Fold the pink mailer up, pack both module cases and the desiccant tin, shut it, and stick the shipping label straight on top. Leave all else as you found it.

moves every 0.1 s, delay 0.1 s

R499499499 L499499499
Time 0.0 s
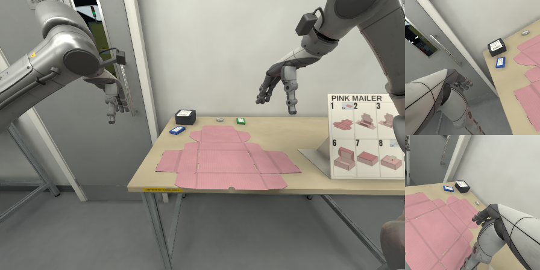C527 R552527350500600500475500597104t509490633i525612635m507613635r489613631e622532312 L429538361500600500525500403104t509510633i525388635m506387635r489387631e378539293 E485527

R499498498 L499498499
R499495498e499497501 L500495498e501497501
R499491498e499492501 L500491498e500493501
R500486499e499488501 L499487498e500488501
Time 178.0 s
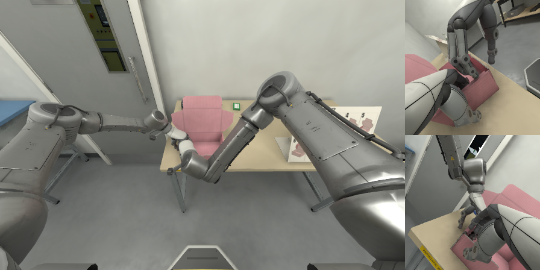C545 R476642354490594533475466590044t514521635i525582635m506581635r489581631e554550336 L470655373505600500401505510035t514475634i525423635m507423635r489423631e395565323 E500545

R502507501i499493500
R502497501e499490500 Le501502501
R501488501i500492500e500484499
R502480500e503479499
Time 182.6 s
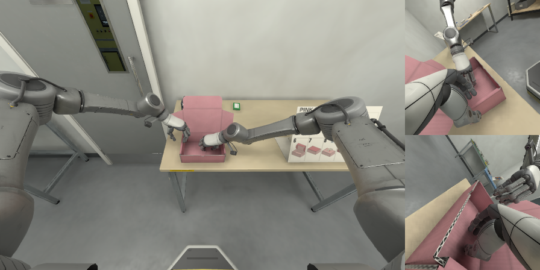C545 R508657375495594534400493504030t515528634i525574635m506574635r489574631e598562325 L464631372501600500400501498036t514475634i525423635m507423635r489422631e386544318 E500545

R499506498500500500500 L479483506494490484500
Rt500499500 L490487511493490483500t499504500i500496500m500496500r500496500
Rt500501500i501501500 L495488512493489483500t500502500i500499500m500498500r500499500
L496488512493489483500t499505500i500496500m500496500r500496500
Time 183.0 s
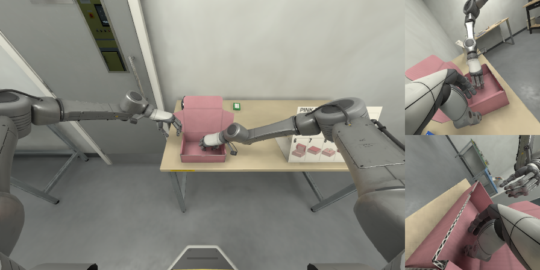C545 R508657375494594535400493504030t515527634i525572636m506574635r489574631e599563324 L460624376524597493404522483043t514479634i525419635m507419635r488419631e378551312 E500545

Ri501502500 L495488511494489483500t500502500i500499500m500499500r500499500
L494489511494489483500t499504500i500496500m500496500r500496500
L495490511494489483500t500501500i500499500m500499500r500499500
L496490511494489482500t499504500i500496500m500496500r500496500
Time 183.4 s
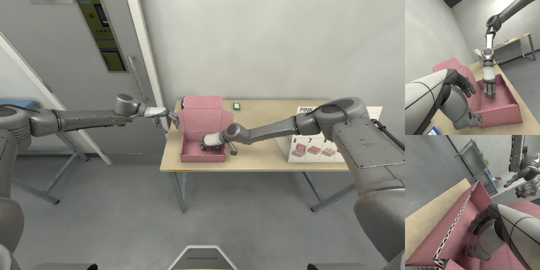C545 R508657375495594535400493504030t515527634i525573635m506574635r489574631e599563325 L459619380546588490415541466050t513482634i525416635m507416635r488416631e375559308 E500545

L496489511494488482500t500501500i500499500m500499500r500499500
L496489510494488483500t499504500i500496500m500496500r500496500
L496489510494489483500t500501500i500499500m500499500r500499500
L496490510494489483500t499504500i500496500m500496500r500496500
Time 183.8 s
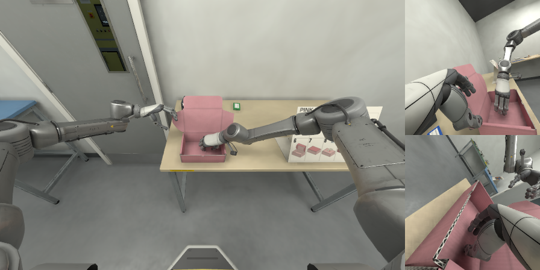C545 R508657375495594535400493504030t515527634i525573635m506574635r489574631e599563325 L457613385570571492436557449056t513485634i525413635m507413635r488413631e372568304 E500545

Rt500501500 L496490511494489483500t500501500i500499500m500499500r500499500
L496490510494488483500t499504500i500496500m500496500r500496500
L497490510494488482500t500501500i500499500m500499500r500499500
L498491511494489482500t499504500i500496500m499496500r500496500
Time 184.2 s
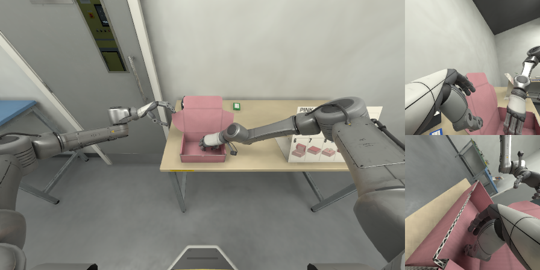C545 R508657375495594535400493504030t515528634i525573635m506574635r489574631e599563325 L456608389584555497456563436062t512488634i525410635m507410635r488409631e370577299 E500545

L500492515494489483500t499507500i500493500m499494500r500493500
Ri501501501 L506498526495491486500t498510500i500490500m500491500r500490500
L511503533497494490500t498510500i500490500m500490500r500489500
L510504525499496494500t498510499i500490500m500489500r500490500
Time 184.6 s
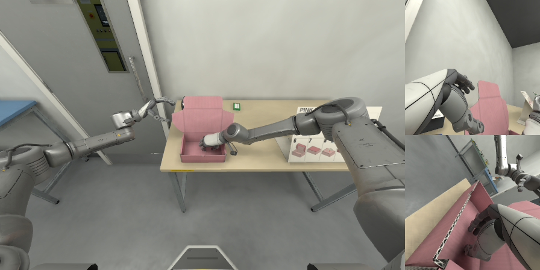C545 R508657375495594535400493504030t515527634i525573636m506574635r489574631e599563325 L459606401593536504478565428086t510500634i525398636m506398635r488397631e376586302 E500545

L505502511t499510500i500494501m500490500r500491500
Li500495500
Ri501502500 Li500497500
L504500500501500500500t500498500i500500499m500502500r500501500
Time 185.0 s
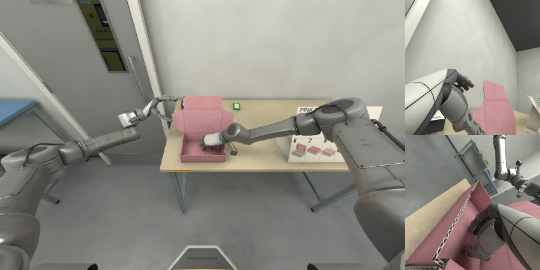C545 R508657375495594535400493504030t515527634i525573636m506574635r489574631e599563325 L459606402593535506480566427101t509508633i525391636m506390635r488390631e379588303 E500545

L523501505503501500500t500495501i500501500m500501500
L543501509506502499500t500489502i499505501m500503500r500503500
L552500507510504498500t500498500i500501500e537513523
L546500502513505498500t500496500i500502500r500504500
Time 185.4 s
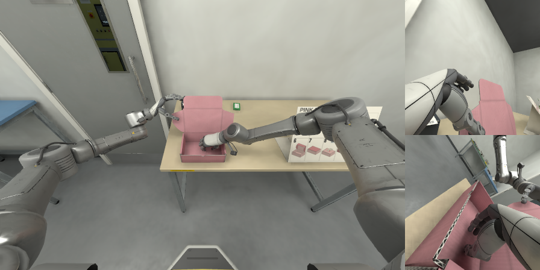C545 R508656375495594535400493504030t515528634i525574635m506574635r489574631e599562325 L475607405594533505478573436091t510501634i525394636m506393635r488393631e388592309 E500545

L527499498516505499500t500487501i500507501m500504500
L510499495518506499500t500501499i500500499m500503500
L501499493518506499500t499501499i500499499m500501500
L501500492518506499500t500489500i500504500m500503500r500503500
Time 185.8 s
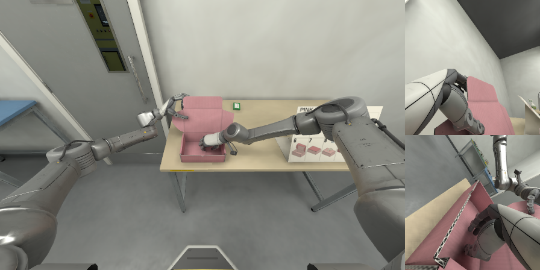C545 R509656375495594535400493504030t515528634i525574635m506574635r489574631e599562325 L480606403595530505476585454086t511498634i524396635m506396635r488396631e396595313 E500545

L501501492518506500500t501475499i500514501m500508500
Ri500501501 L500501492519506501500t501469498i500518501m500510500r500505500
L501501492519506502500t501471497i501515501
L501503492519505503500t501482496i501516499m500511499r500504500
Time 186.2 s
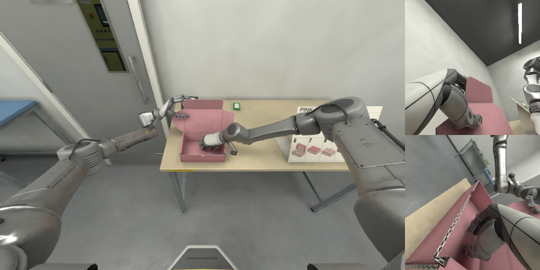C545 R508656376495594535400493504030t515528634i525574636m506574635r489574631e599563325 L480606400595530505472593477052t515474634i523405636m506406635r488401631e401595315 E500545

L501505493517505504500t499494498m500511499r500506500
Ri501502501 L501506494516505505500t498500500i501513499m500507500r500506500
L501507494515506507500t498506501i501510499m500501500r500505500
L501508495514506508500t497512502i501508500r500506500
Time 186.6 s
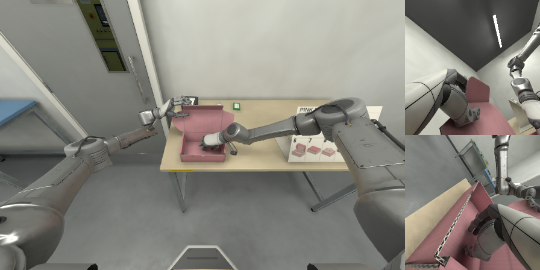C545 R508656376494594535400493504030t515528634i525573636m506574635r489574631e599563325 L480607398594534506466594500040t516468632i523408635m506415635r488407631e405594318 E500545

Ri501502500 L501508496512505509500t497516502i501506500m500498501r500506500
L502508497510504510500t498512502i502500501m500501501r500501500
L501508498509504511500t499503501i502501500m500500501r500502500
L501508498509504510500t500495499i502505500m500502499r500505500
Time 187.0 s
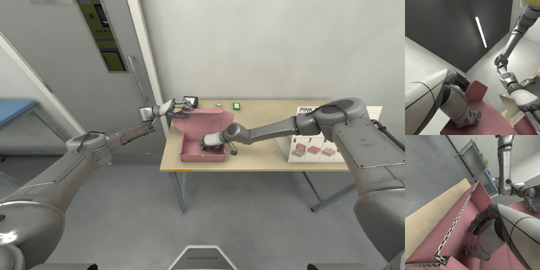C545 R508656376495594535400493504030t515528634i525574635m506574635r489574631e599563325 L480610397589546507454587517046t515473634i523407635m506413636r488412631e406590320 E500545

Rt500499501 L501506499506503507500t501489498i501510500m500504499
Lt500489497i501510500
Lt499498500i501505500m501503500
Rt500499500i501501500 Lt497516502i501508500m501504500
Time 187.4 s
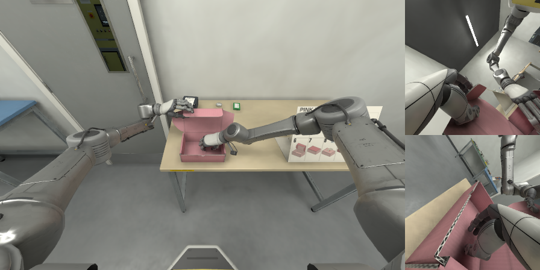C545 R508656376495594535400493504029t515529634i525574636m506574635r489574631e599562325 L480611397587548507451585521036t516465632i524411636m506415635r488417631e407588321 E500545

Ri501500500 L499502498i501509499
Rt500498500 Lt497516501m500504500
L499501497498500497500t497516500i501504499m500499500r500497500
L499499495496499493500t498512500i500506500m500501500r500499500
